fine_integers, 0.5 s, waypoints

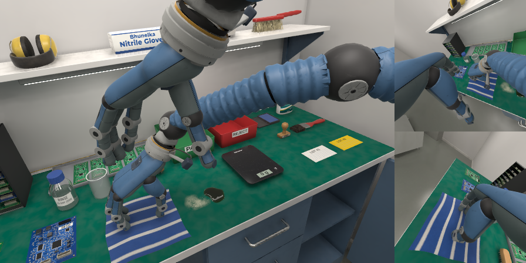R 946 -67 35, 0 0 -100, 79 62 0, 80, tips 27 22 198, 37 128 200, 7 128 200, -22 129 194. L 785 4 356, 0 0 -100, -100 0 0, 154, tips 26 17 196, 37 -167 198, 7 -168 200, -22 -169 194. Camera 578 326 602, 33 -81 -49, -94 -34 -7
94559,-6711,3547,-13755,-28225,63,7974,2652,2221,19807,3680,12800,19965,718,12770,19966,-2189,12909,19372,78468,426,35583,22211,-22214,-30,15360,2644,1729,19639,3710,-16707,19849,708,-16769,19955,-2206,-16856,19366

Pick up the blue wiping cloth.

94562,-6674,2547,-13774,-28243,25,7869,2661,2250,19806,3680,12700,19965,711,12777,19960,-2192,12888,19369,78446,458,35629,22218,-22216,-20,15360,2644,1729,19639,3710,-16707,19849,708,-16769,19955,-2206,-16856,19366
